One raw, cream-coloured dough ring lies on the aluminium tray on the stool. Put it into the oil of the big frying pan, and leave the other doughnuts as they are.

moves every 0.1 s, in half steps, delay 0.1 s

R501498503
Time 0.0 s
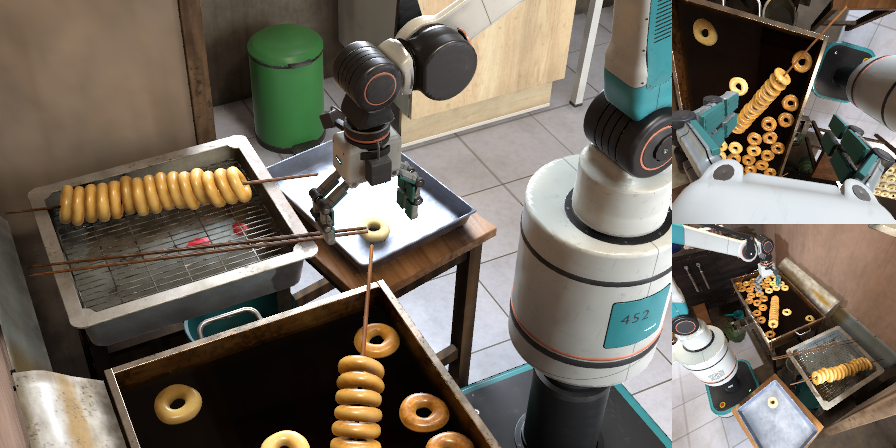C540 R507736530501600500592499538120e609633579

R502502501
R502516501e498518499
R502534501e500536500
R501542503e500544500
R501540503e500542500
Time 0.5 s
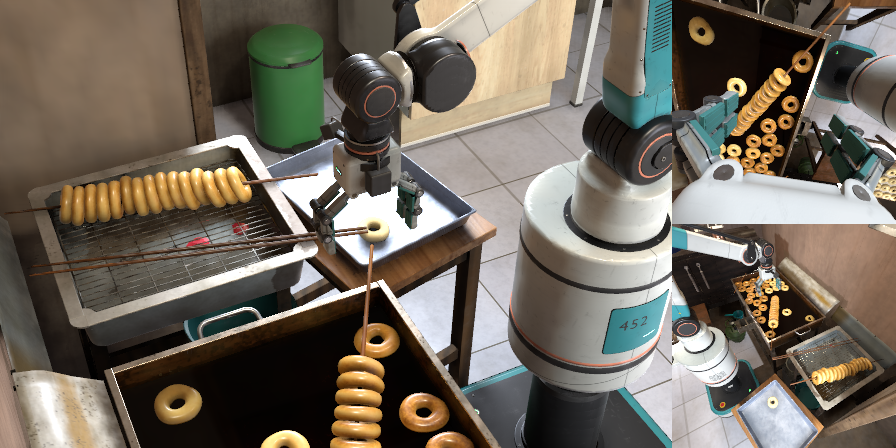C540 R507742530501600500592499538120e608637579

R501534503e502540501
R502520501e504530501
hold
hold
hold
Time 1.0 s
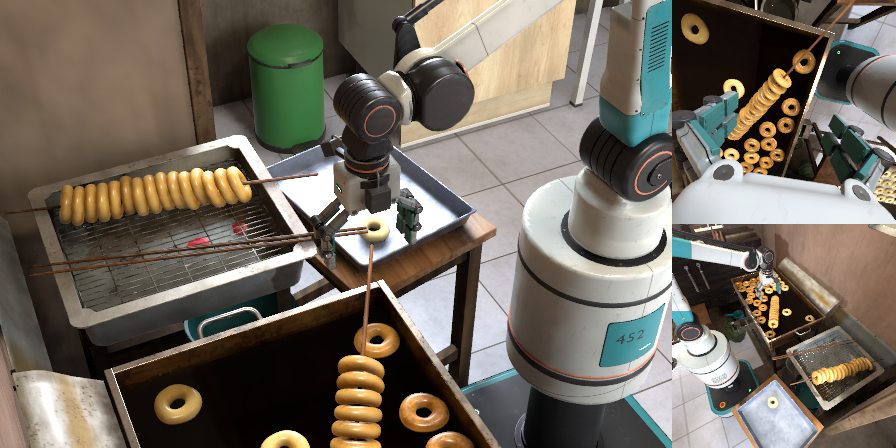C540 R507748530501600500593499538120e609645579

hold
hold
R497498508
R494500517
R489500528498498499500
R482500536
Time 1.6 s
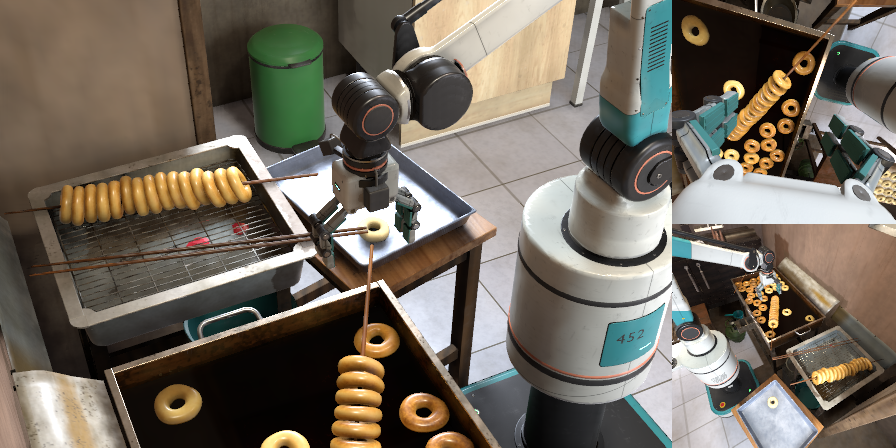C540 R506749532501600500592499538120e608645580

R476502547498498499500
R474504559498498499496
R472504571498498499500
R472504579498496499494
R471504587
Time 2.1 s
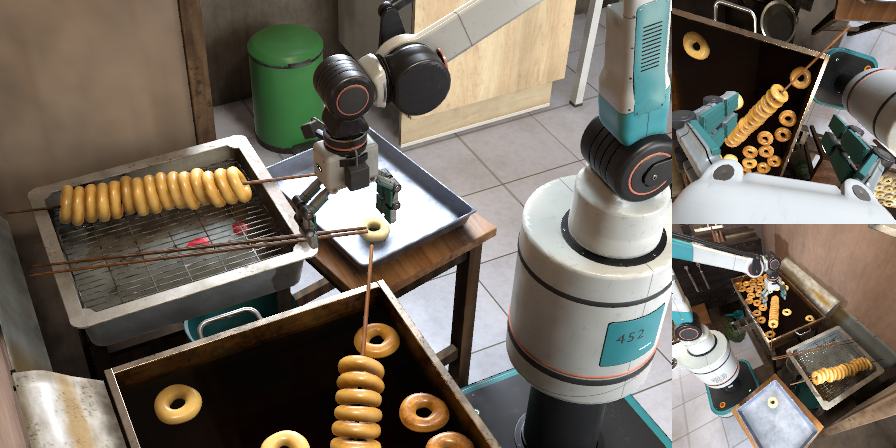C540 R499750548502600497591499541115e605646581

R472506592500496500500
R477506596498496499500
R480506597498496499497
R483506596
R487506595500496500500
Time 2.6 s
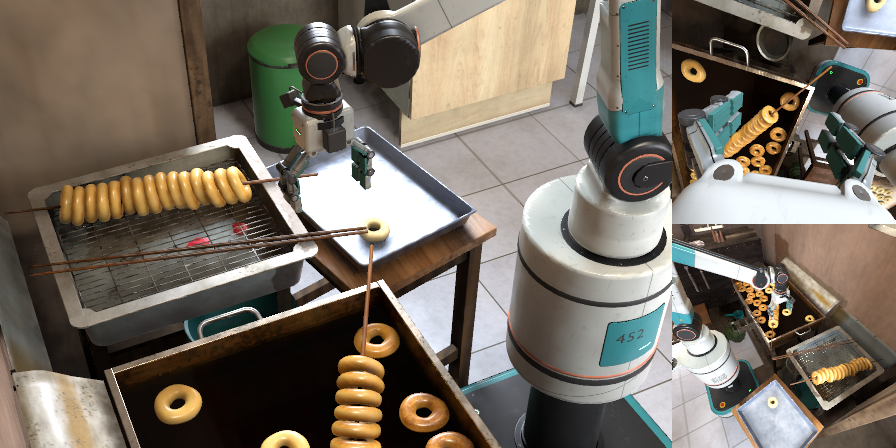C540 R492753575503600495590499544111e601646584

R491508596498496499500
R495508597498496499497
R499510597
R502512596501498498500
R507512593501496498500
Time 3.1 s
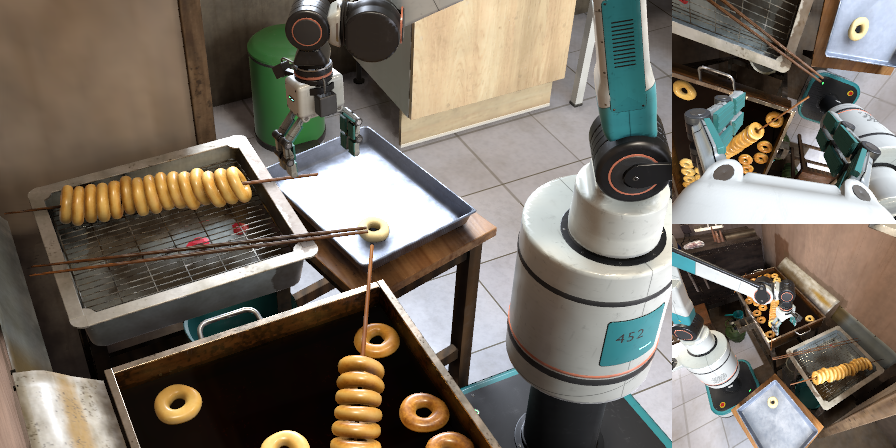C540 R490755599504600492588500547108e597647588

R510512592500496500496
R516514592500496500500
R518516592501496498500
R520518591501496498500
R523520590499496497497
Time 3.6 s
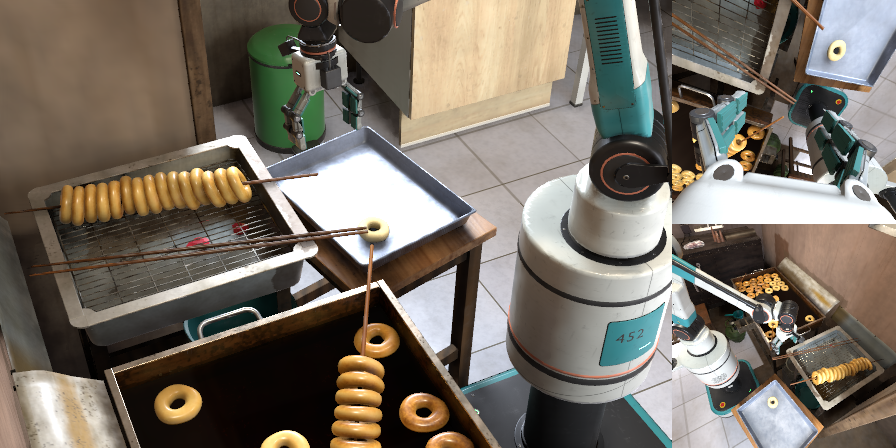C540 R493760628506599490586500551104e591649597

R528524587
R530528586501498498500
R534532583501496498500
R535538579500496500497
R537546573500498500500
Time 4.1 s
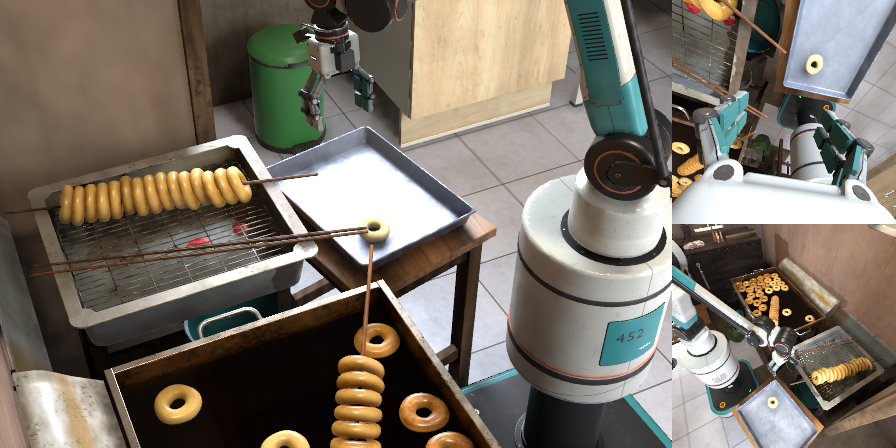C540 R501768650507599489584500553101e587652604

R537552567499498497500
R535562560499496497500
R534570551
R530576542
R525582534501498498500
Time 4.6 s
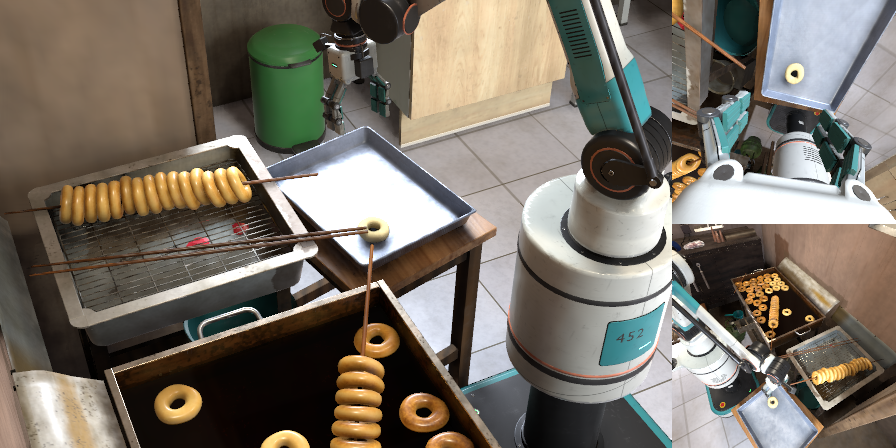C540 R511787670508599487583500556098e579659619

R520588523
R516590516
R513590506
R508588501
R508584496
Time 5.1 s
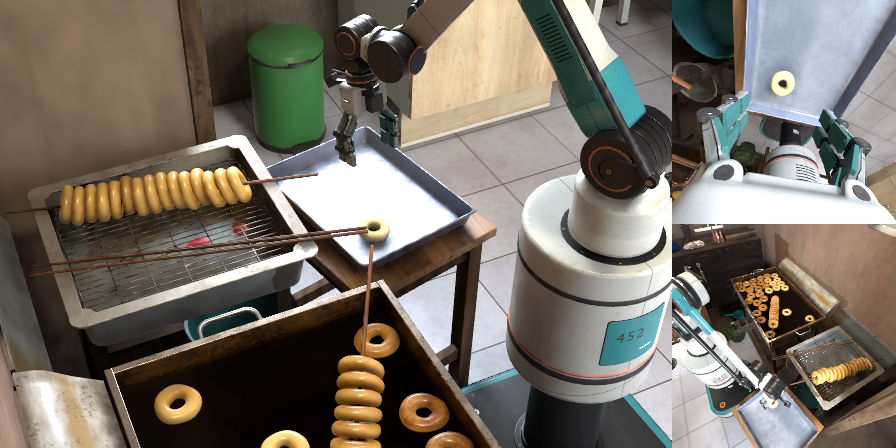C540 R515811675509599487582500557098e570669630

R506580494
R504570493
R504558493
R504544495
R501534496
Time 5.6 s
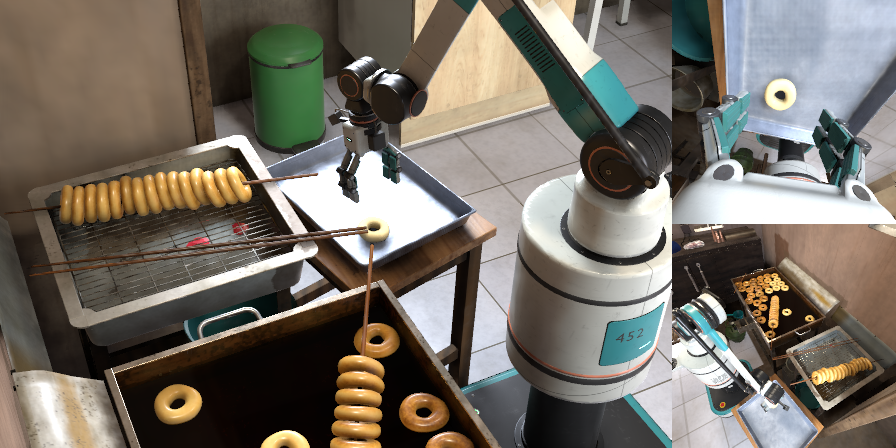C540 R517833673509599488583499556098e560682638

R501522496
R503512497
hold
hold
hold
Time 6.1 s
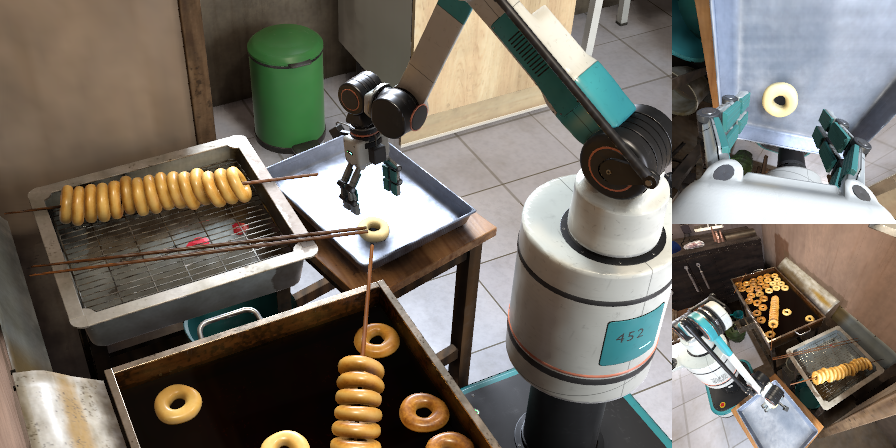C540 R517839673509599487583499556098e557687641

hold
hold
R503496499
R503494499
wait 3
R501506496500500500497
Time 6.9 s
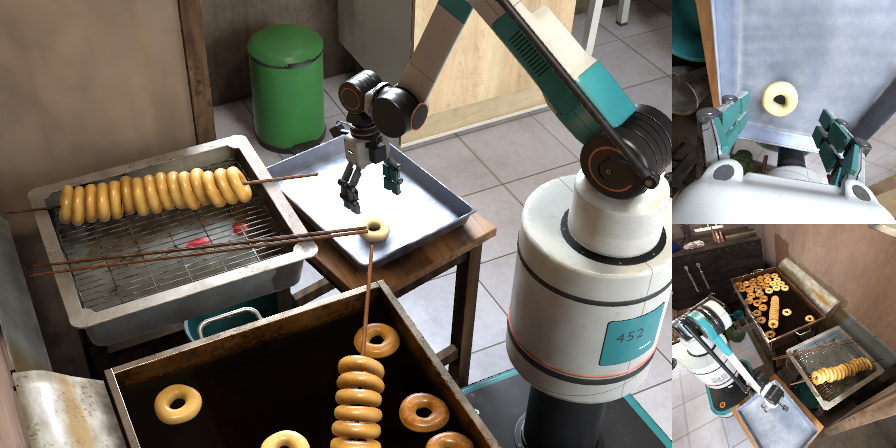C540 R517839673509599487583499556098e558687640

R502516494500500500493
R504526493
R506534489500500500491
R504540489
R504540489
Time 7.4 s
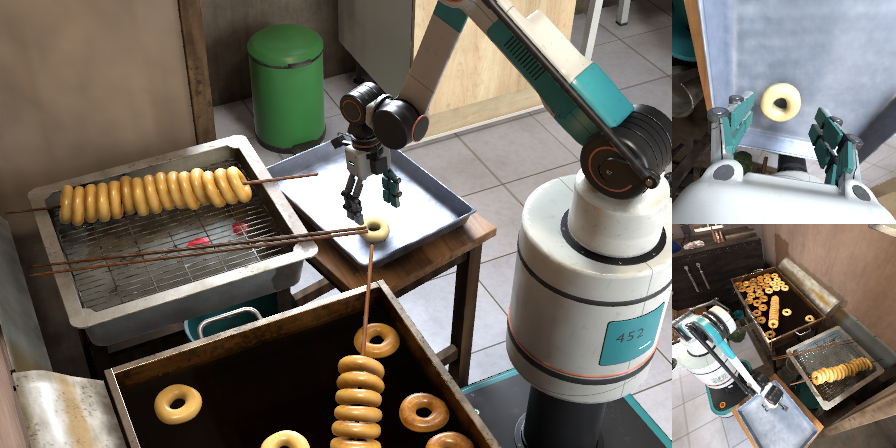C540 R518846671509599487583499556087e555691642

R504536489
R503530491
R502522494
R503514497
R503510497
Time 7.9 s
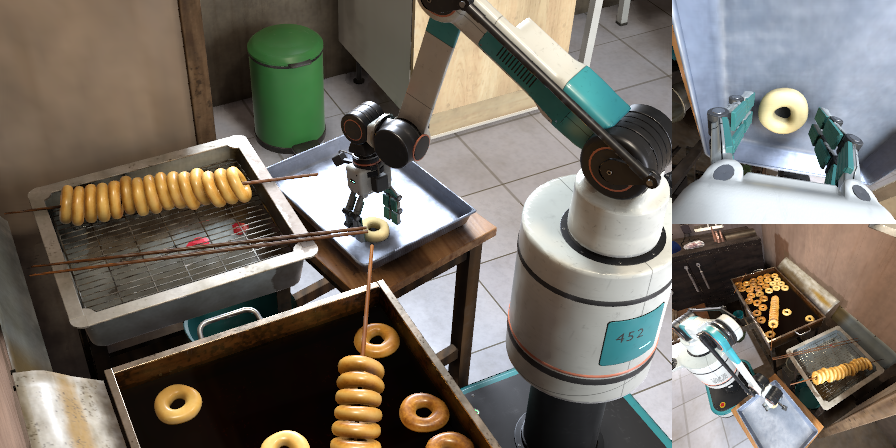C540 R518856668509599487583499556087e550700645

hold
R501500498
hold
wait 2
R502498501500500500487
hold
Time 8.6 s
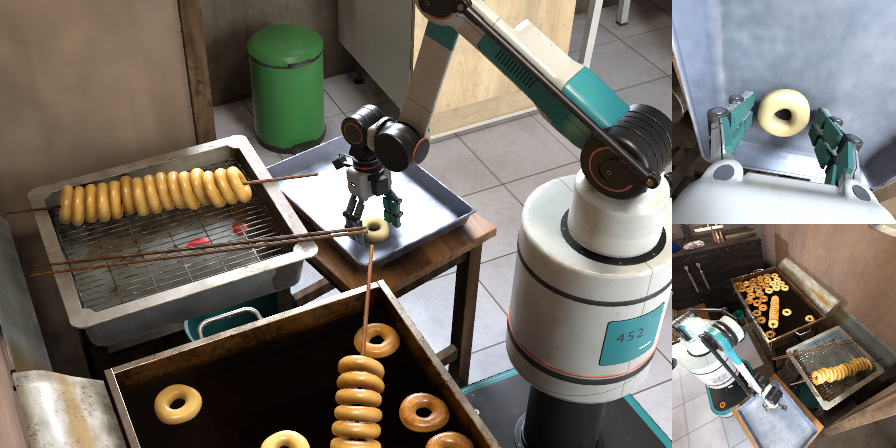C540 R518857668509599487583499556087e550701645

hold
R503498499
R503500499500500500493
hold
hold
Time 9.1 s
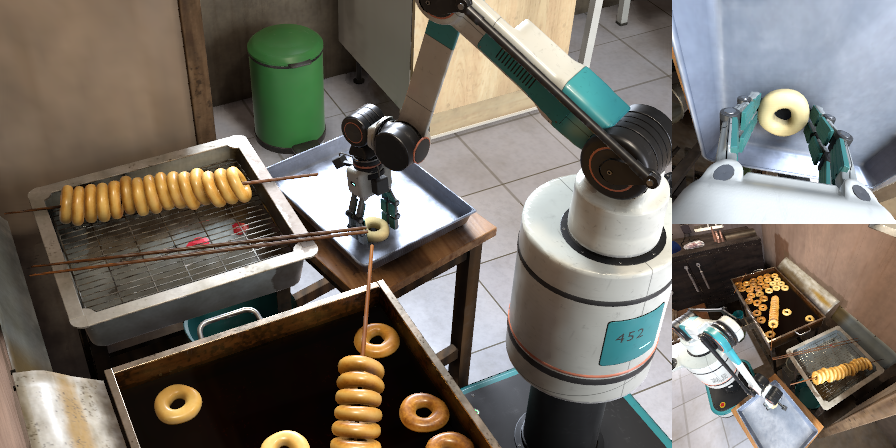C540 R518856668509599488582499557068e550700645

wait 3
R501498498500500500495
R501496498
hold
R503496499
hold
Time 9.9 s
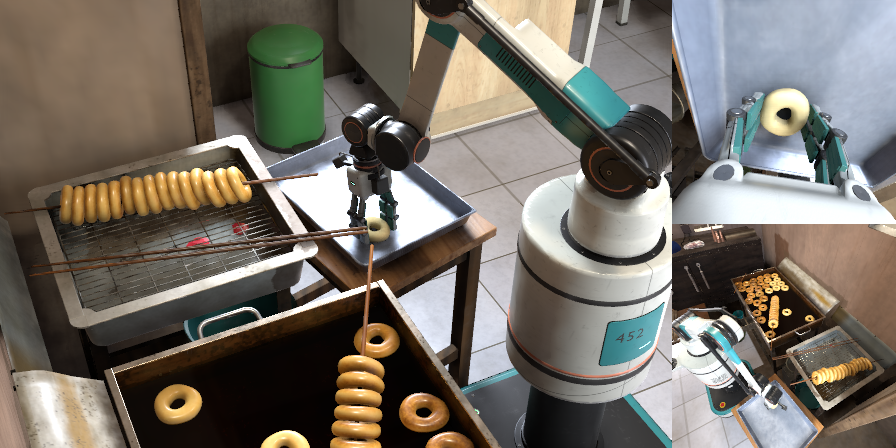C540 R518856668509599488582499557063e550700645

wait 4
R500496500500500500495
hold
hold
R503498499
hold
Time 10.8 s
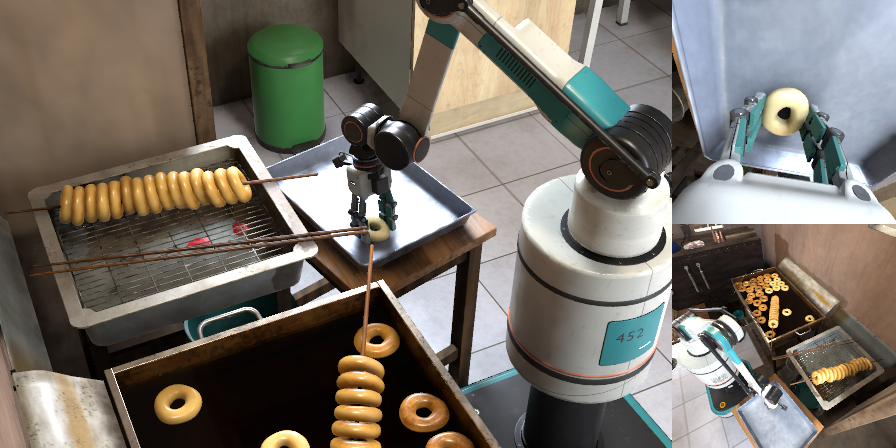C540 R518856668509599488582499557059e550700644

hold
R502492501
R501486503
R501476504
R499468504
R500458506
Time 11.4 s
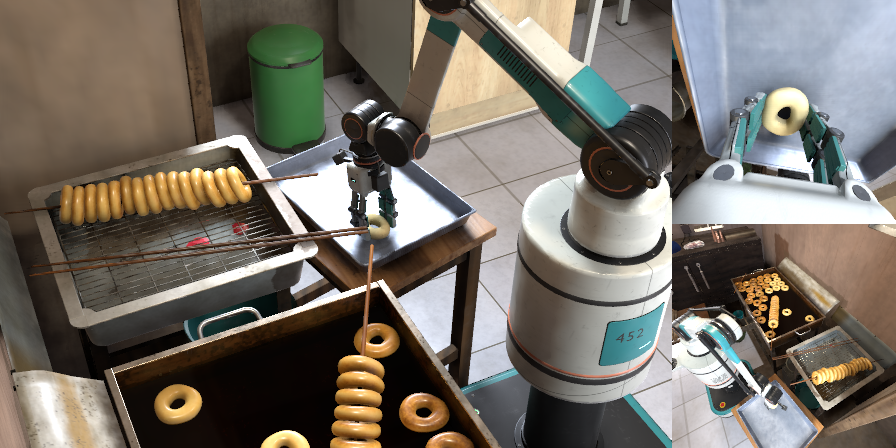C540 R518853669509599488582499557059e551698644

R499454508
R500454506
R501460504
R501476503
R500490500
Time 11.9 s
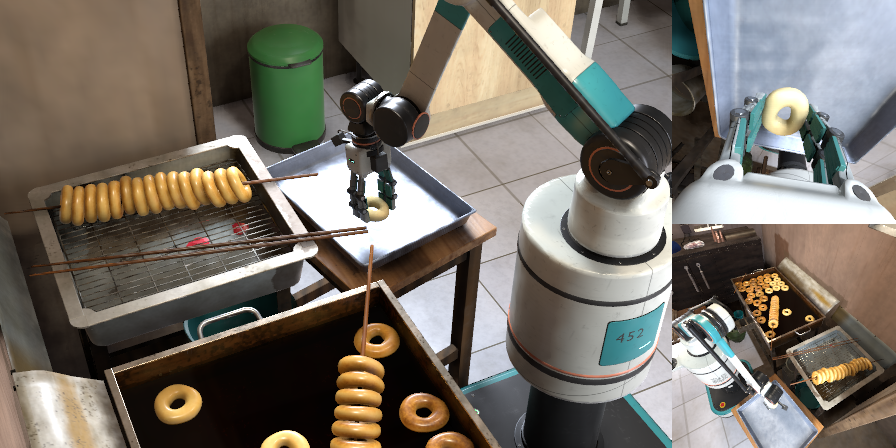C540 R518842671509599488582499557059e556689641

hold
hold
R502492501
R502484501
R501474503
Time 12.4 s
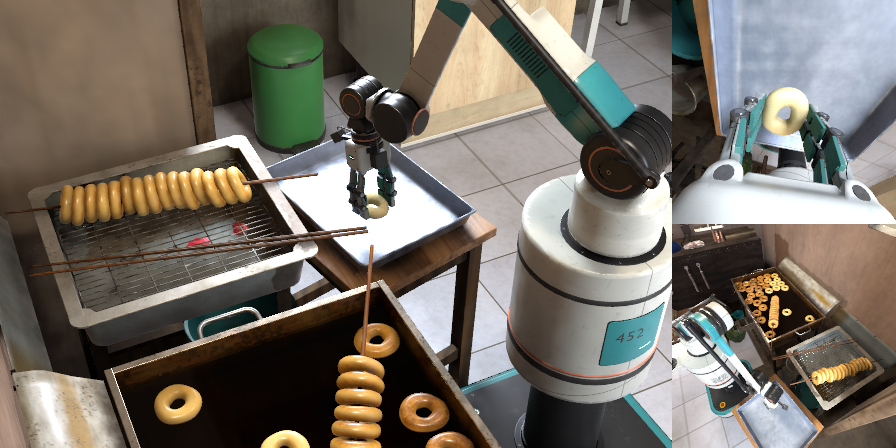C540 R518840671509599488582499557059e557687640

R501464503
R501454503
R501444503
R499432502
R498422499
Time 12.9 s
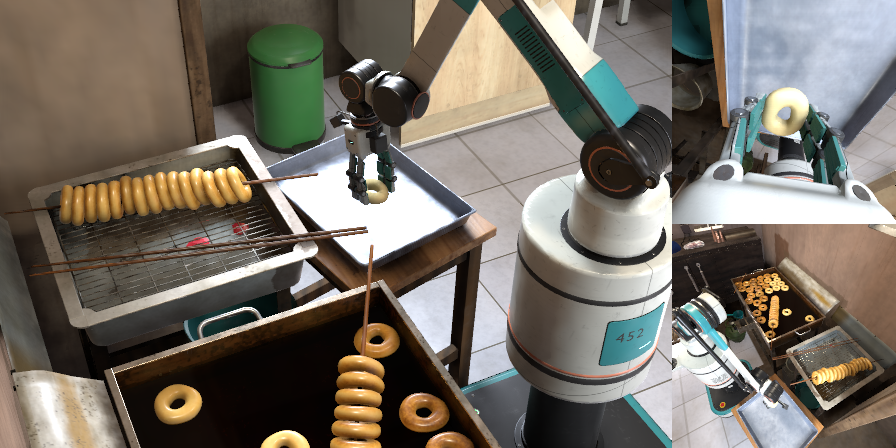C540 R518830672509599488582499557059e562680637

R497418495
R497418491
R493420483
R490424473
R488428460501500503500
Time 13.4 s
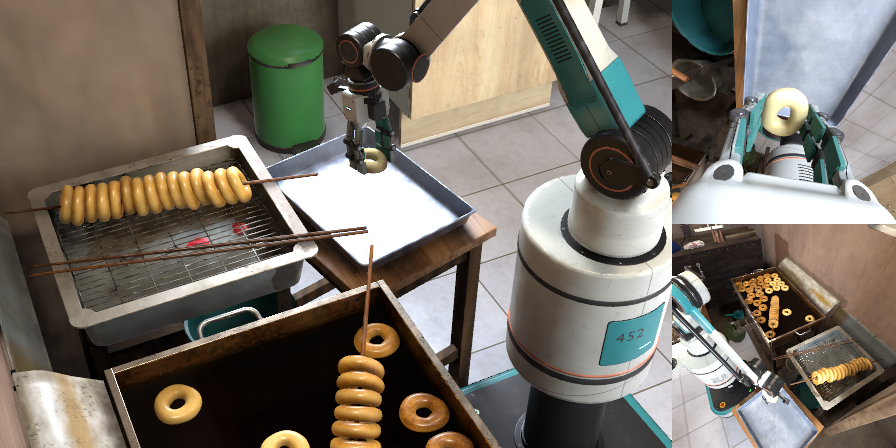C540 R516808670509599488582499557059e572666626

R487434451
R482442441
R477450435502500501500
R477458431
R478466427501500503500
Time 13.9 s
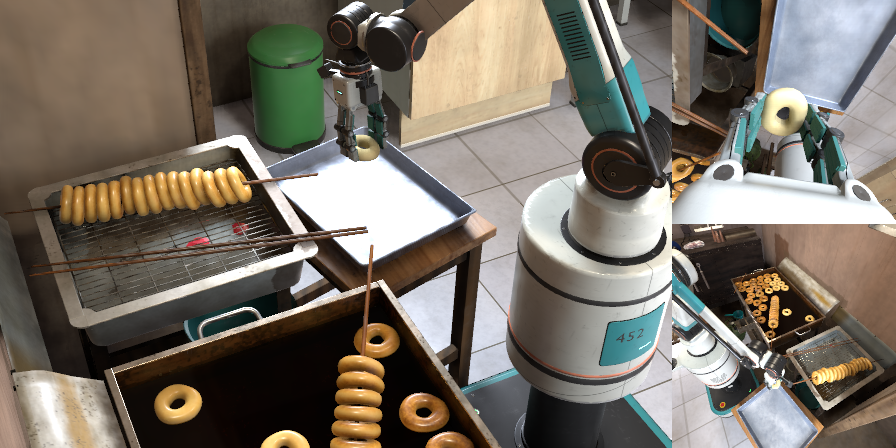C540 R510790654509599489582499557059e581656610

R478470425501500503500
R477474423501500503500
R475478422
R475482422501500503500
R477484423
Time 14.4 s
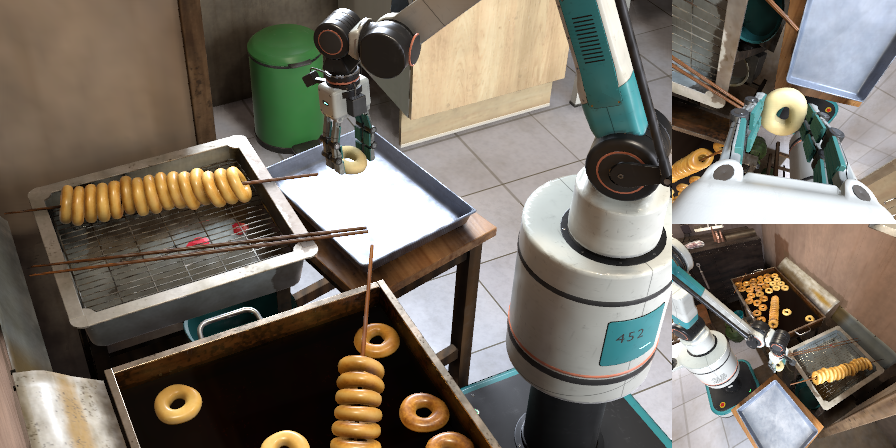C540 R503783633507599491582499557059e584652600

R478486421
R476488420501500503500
R476490420
R478492421
R477494423499500502500
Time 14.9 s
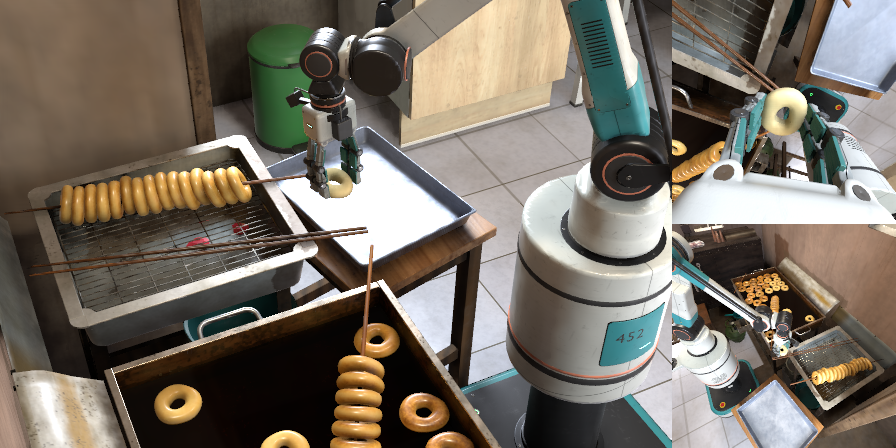C540 R495780611506600493582499557059e584651593

R475496422501500503500
R476498420501500503500
R475498422501500503500
R475498422
R475500422499500502500
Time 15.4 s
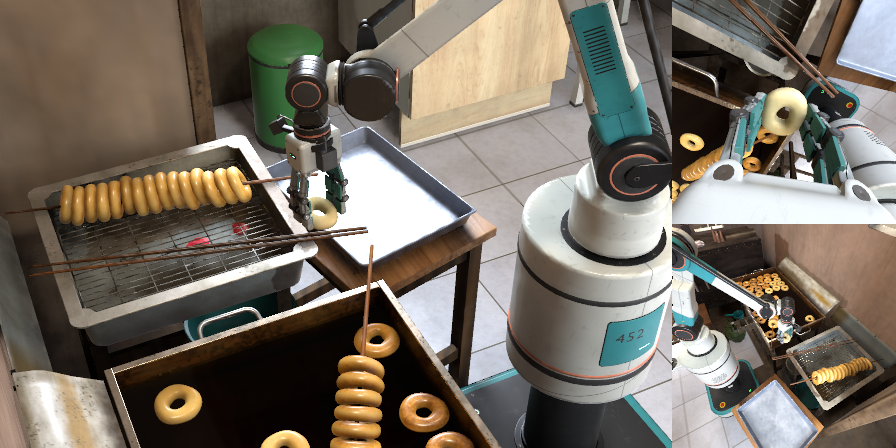C540 R487780589505600495582499557059e581652587

R477502423501500503500
R477504423
R476506420499500502500
R475508422499500502500
R479510423501500503500
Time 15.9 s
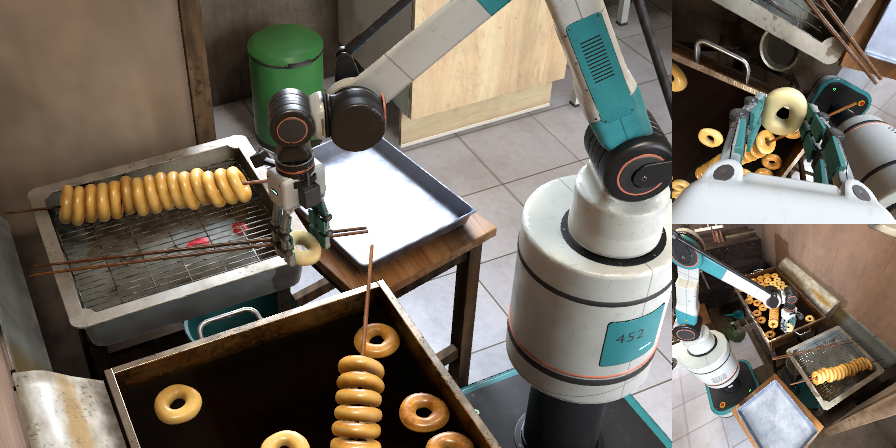C540 R480782567504600497582499557059e574655579

R479512423
R477514423499500502500
R477518425501500503500
R476522427
R477528431499500502500
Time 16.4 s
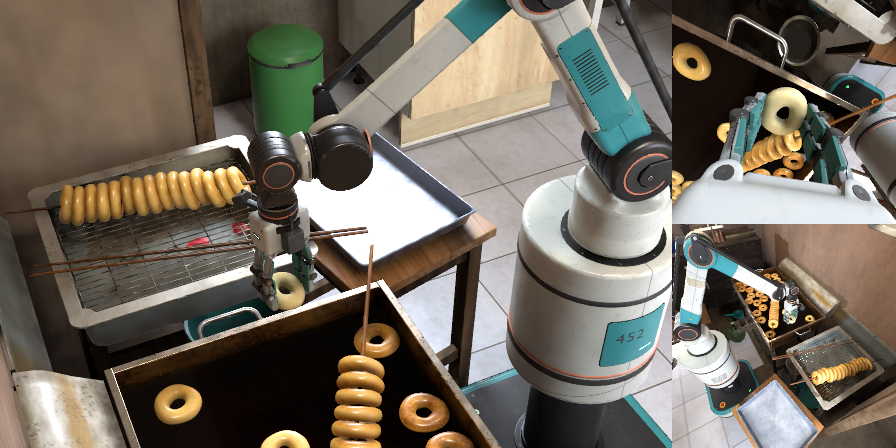C540 R473786548502600499582499557059e568660572

R480534434499500502500
R482542441501500503500
R485548451
R491546465
R496542480
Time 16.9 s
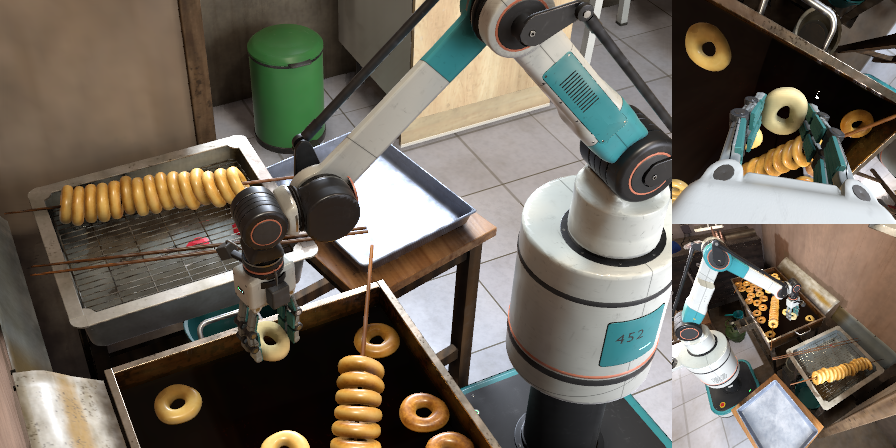C540 R467798531501600500582499557059e557669563

R499536489
R500528494
R501518498
R502510501
hold
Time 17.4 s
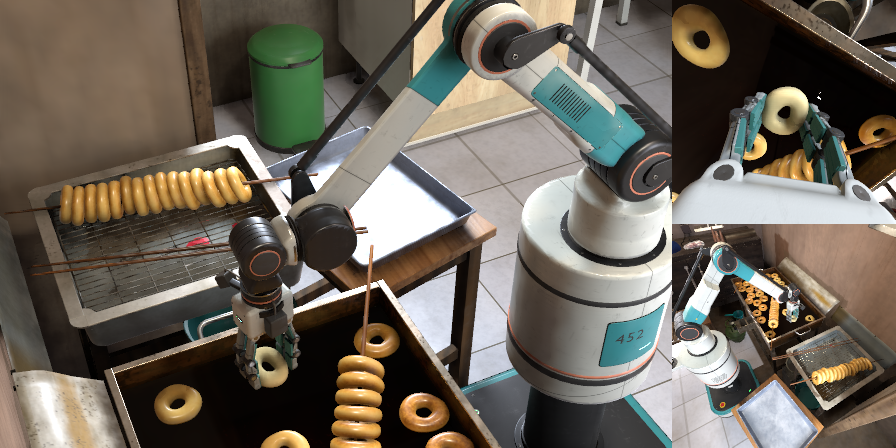C540 R466808527501600500582499557059e552674559

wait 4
R501498503
hold
hold
hold
R502504501
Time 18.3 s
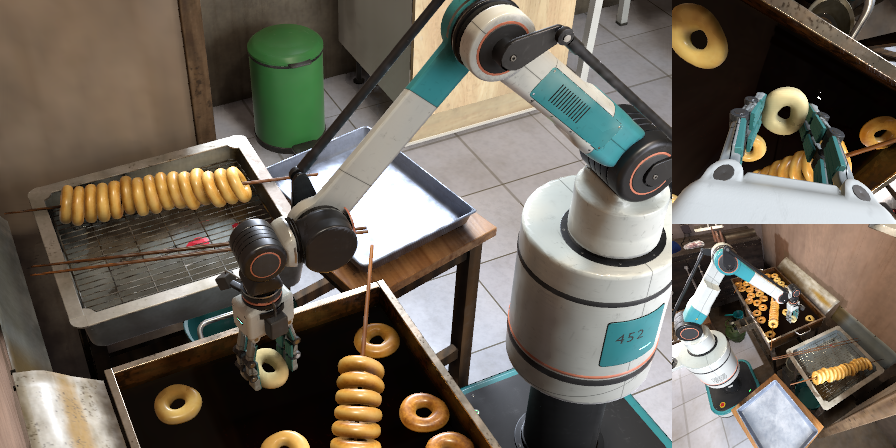C540 R466809527501600500582500557059e552675559

R500512500
R499518502
R499524502
R502524501
R502520501
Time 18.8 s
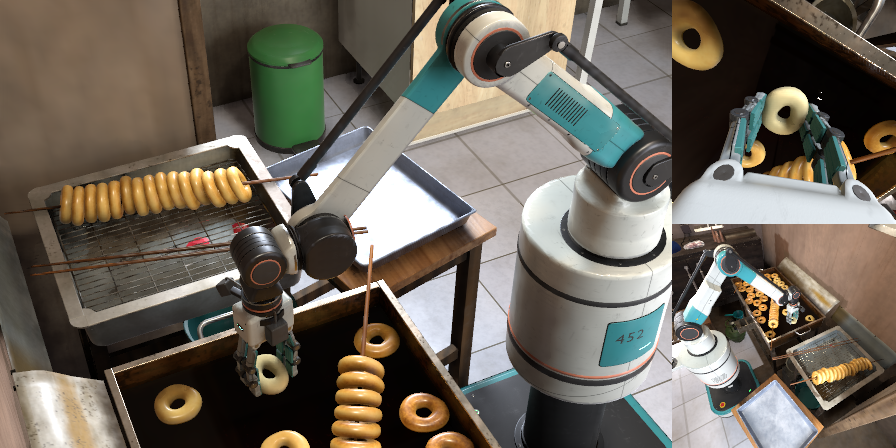C540 R466814527501600500582500557059e549678558

R502514501
R499508502
R499504502
R502502501
hold
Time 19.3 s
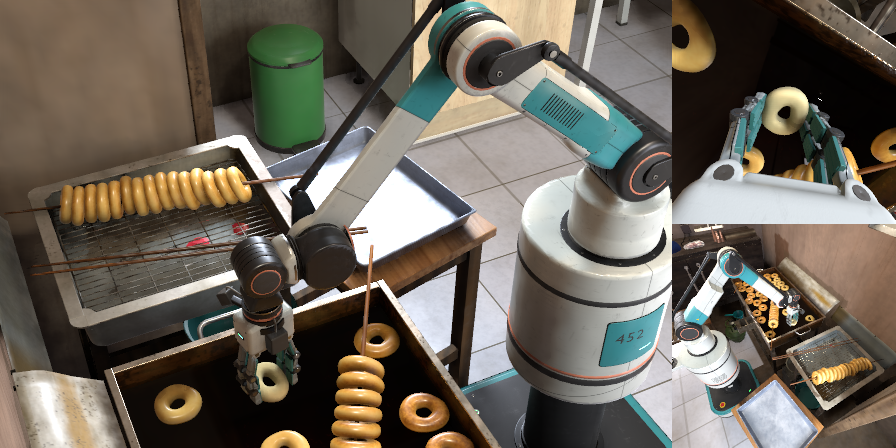C540 R466818527501600500582500557059e547680558

hold
hold
R500496500500500500508
hold
hold
R501498503
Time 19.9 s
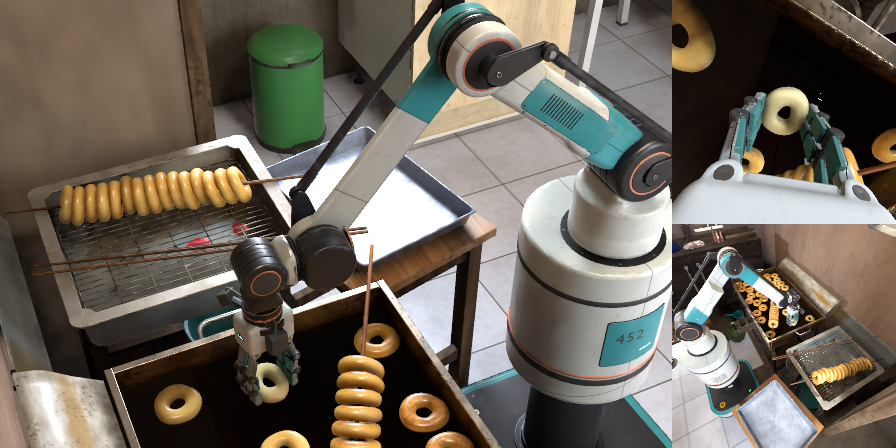C540 R466818527501600500582499557064e547680558

hold
hold
R502496501500500500510
hold
hold
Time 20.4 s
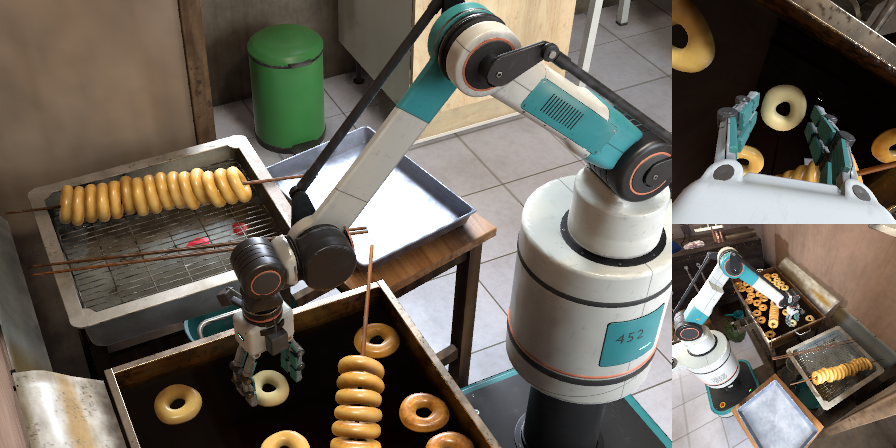C540 R466818527501600500582499557077e547680558

hold
R502498501500500500513
hold
hold
hold
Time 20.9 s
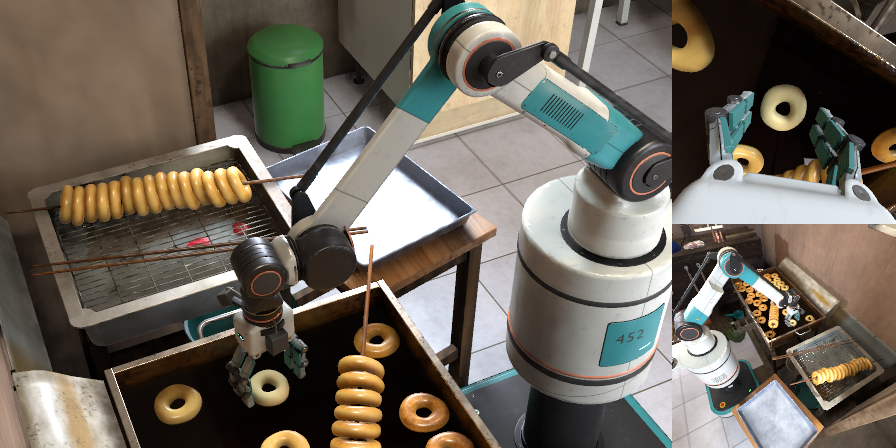C540 R466818527501600500582499557090e547680558

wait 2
R500488500
R500476500
R502462501
R504450501499500502504
R504434501
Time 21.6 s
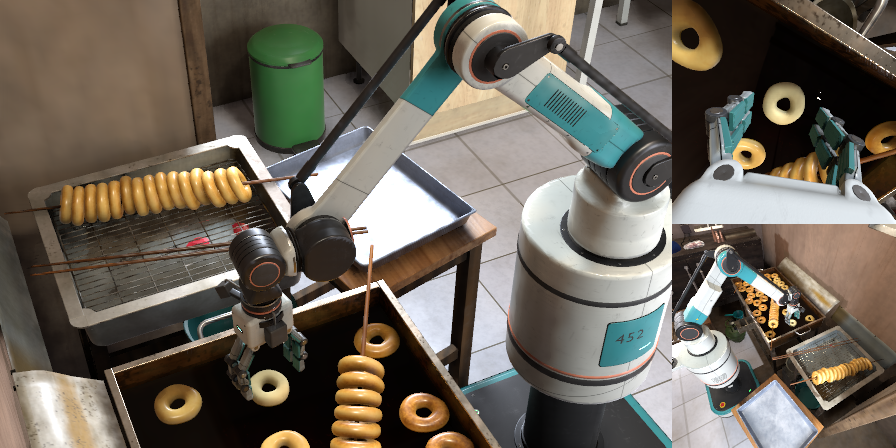C540 R466812527501600500582499557090e549677559

R504420501500500500514
R506412502
R508408503500500500514
R509406503
R511408504500500500509
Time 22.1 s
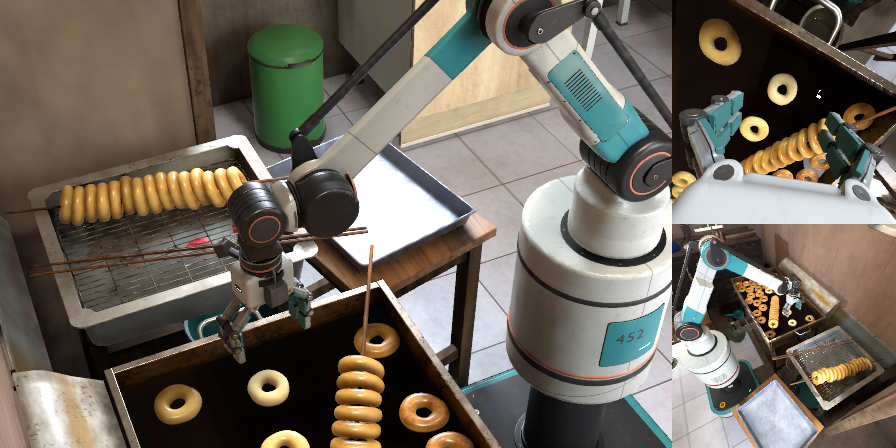C540 R467786528501600500582499557113e563664564

R514414503
R515422501
R512436502
R509452503
R508468503
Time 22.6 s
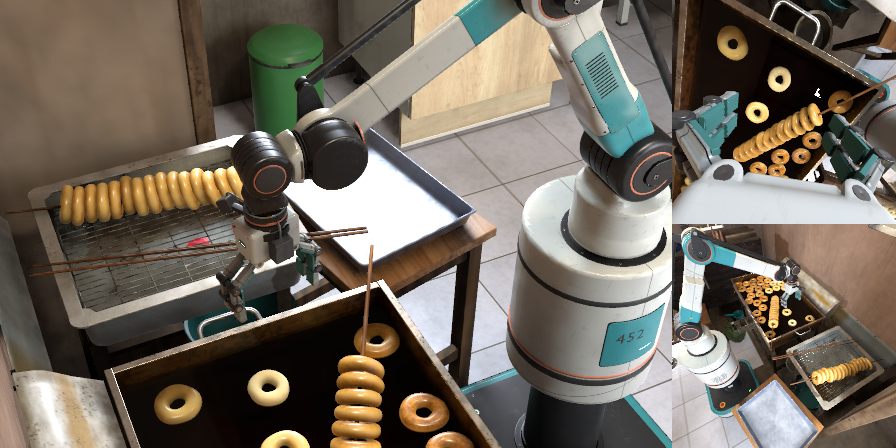C540 R470768528501600500582499557120e572658567

R506480502
R504488501
hold
hold
hold
